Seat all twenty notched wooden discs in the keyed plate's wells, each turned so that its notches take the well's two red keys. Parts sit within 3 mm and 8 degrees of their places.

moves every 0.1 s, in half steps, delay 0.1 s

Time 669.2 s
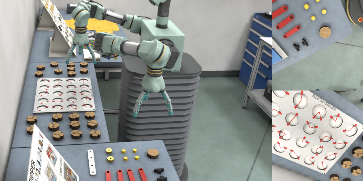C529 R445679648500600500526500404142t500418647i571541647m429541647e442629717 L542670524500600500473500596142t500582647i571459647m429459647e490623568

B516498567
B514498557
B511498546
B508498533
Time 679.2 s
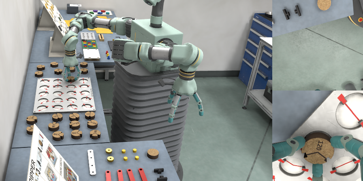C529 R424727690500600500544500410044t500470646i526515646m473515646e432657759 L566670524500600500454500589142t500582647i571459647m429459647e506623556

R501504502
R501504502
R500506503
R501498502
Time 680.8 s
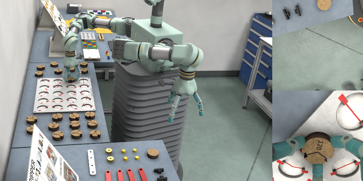C529 R424728690500600500544500410044t500470646i527515646m474515646e432658759 L566670524500600500454500589142t500582647i571459647m429459647e506623556

R501502502
hold
hold
hold
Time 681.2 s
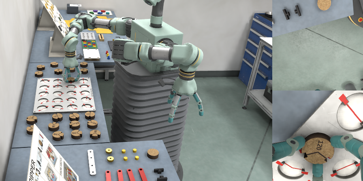C529 R424729690500600500544500410044t500470646i527515646m474515646e432658759 L566670524500600500454500589142t500582647i571459647m429459647e506623556

Rt500510497i487494495m511493496
Rt500503499i496498499m504497499
Rt500499500i501500500m499500500
Rt500498500i502501500m498501500
Rt500497500i503501500m497502500
Rt500496500i503502500m497502500
R501498502i503502500
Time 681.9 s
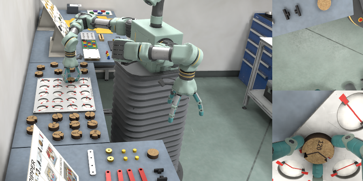C529 R424729690500600500544500410050t500467646i529516646m471517646e432658759 L566670524500600500454500589142t500582647i571459647m429459647e506623556

Ri503502500
Ri503502500
hold
R501496502i501500500
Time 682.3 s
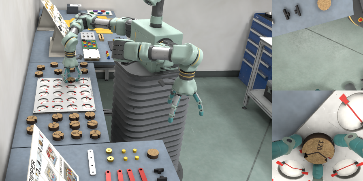C529 R424729690500600500544500410056t500464646i532518646m469518646e432658759 L566670524500600500454500589142t500582647i571459647m429459647e506623556

R501488502i499500500
R501474502i499500500
R500456506500502500500t500499500i500500501m499500500
R498446513500504500500
R494448539500508500500t500498500
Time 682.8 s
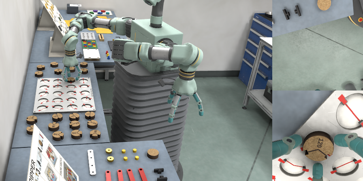C529 R423725691500600500544500410056t500464646i532519647m469518646e432656760 L566670524500600500454500589142t500582647i571459647m429459647e506623556

R490460569500514500500
R484472595500520500500
R478480610500522500500
R478486619500524500500
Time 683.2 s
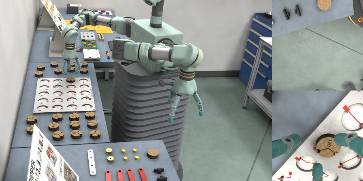C529 R421718701500600500536500407058t500462646i532519647m468518646e439653771 L566670524500600500454500589142t500582647i571459647m429459647e506623556

R480490622500524500500
R483494622500524500500
R485496621500524500500
R485498618500524500500
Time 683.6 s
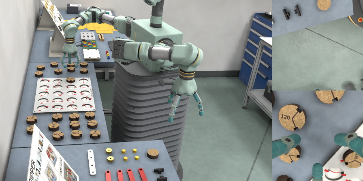C529 R418717721500600500523500403058t500462646i532518647m468518646e451652785 L566670524500600500454500589142t500582647i571459647m429459647e506623556

R485500615501524502500
R486504610501522502500
R486512601501520502500
R490528577500516500500
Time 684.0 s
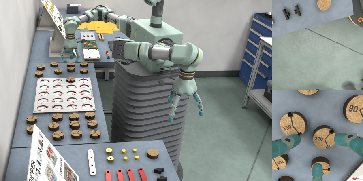C529 R415718740500600500510500401058t500462646i532518647m468518646e461652794 L566670524500600500454500589142t500582647i571459647m429459647e505623556

R493542551
R496548527
R499546511
R498534504
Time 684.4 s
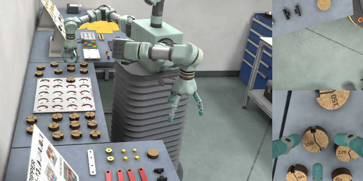C529 R413724748500600500505500400058t500462646i532518647m468518646e464653795 L565670524500600500454500589142t500582647i571459647m429459647e505623556

R501524502
hold
hold
hold
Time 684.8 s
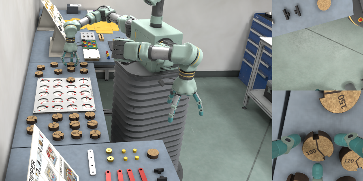C529 R413729749500600500505500400058t500462646i532518647m468518646e463653795 L565670524500600500454500589142t500582647i571459647m429459647e505623556

Rt500504500i495498499m503499500
Rt500511500i490494499m509495500
Rt500511501m509495501
Rt500502500i496498499m503498500
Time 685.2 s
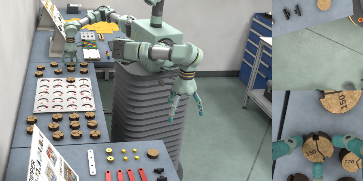C529 R413729749500600500505500400047t500469647i527516647m473516647e463653795 L565670524500600500454500589142t500582647i571459647m429459647e505623556

Rt500505498i491495497m508495497
Rt500510495i485492493m514492493
Rt500512495i484491493m516491493
Rm515492494
Rm514492494
